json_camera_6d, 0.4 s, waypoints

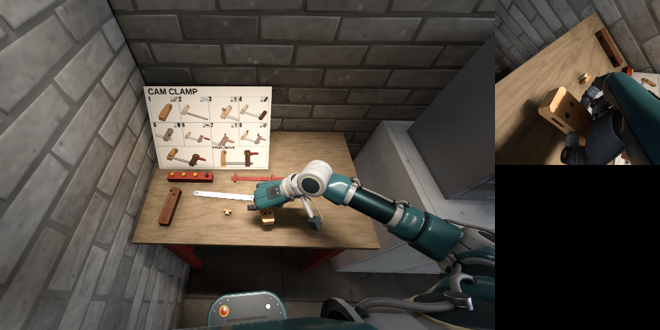R 56 135 664, -3 40 92, -99 12 -8, 19, tips 18 23 107, 18 69 108, 6 45 63, -10 42 56, -22 42 51. Base. Head -5 55. Camera 675, 0 -57 -82
{"arm": {"position": [0.056, 0.135, 0.664], "rotation": [0.141, 0.910, -0.389, -0.990, 0.119, -0.081], "gripper": 0.019, "thumb": [0.018, 0.023, 0.107], "index": [0.018, 0.069, 0.108], "middle": [0.006, 0.045, 0.063], "ring": [-0.010, 0.042, 0.056], "little": [-0.022, 0.042, 0.051]}, "base": [0.000, 0.000, 0.000], "head": [-0.083, 0.963]}

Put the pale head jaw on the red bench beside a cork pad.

{"arm": {"position": [0.007, 0.177, 0.655], "rotation": [0.153, 0.909, -0.388, -0.988, 0.129, -0.088], "gripper": 0.004, "thumb": [0.018, 0.034, 0.102], "index": [0.019, 0.056, 0.102], "middle": [0.006, 0.045, 0.063], "ring": [-0.011, 0.042, 0.056], "little": [-0.022, 0.042, 0.051]}, "base": [0.000, 0.000, 0.000], "head": [-0.082, 0.962]}
